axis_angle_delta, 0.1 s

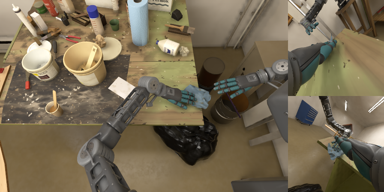R 479 -221 840, -1 43 -90, -3 90 43, 30, tips 57 103 75, 27 144 97, 5 153 102, -18 143 99. L 501 39 773, 7 -16 -98, 22 97 -14, 30, tips 56 -104 74, 27 -144 97, 4 -154 101, -18 -145 98. Base. Camera 145 215 1587, 46 -3 -89, -13 -99 -4

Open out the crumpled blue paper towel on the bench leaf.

right position: -0.1 -0.1 0.2; rotation: -1.00 -0.01 0.00 0.7; gripper: 3.0; thumb: -0.1 0.1 0.0; index: 0.0 0.0 0.0; middle: -0.1 -0.1 0.1; ring: 0.0 0.1 -0.2
left position: 0.1 0.4 -0.5; rotation: 0.94 0.01 -0.33 1.5; gripper: 2.7; thumb: 0.0 0.0 0.0; index: 0.1 0.0 0.0; middle: 0.2 0.6 0.7; ring: 0.0 0.0 -0.1
base: 0.0 0.0 0.0
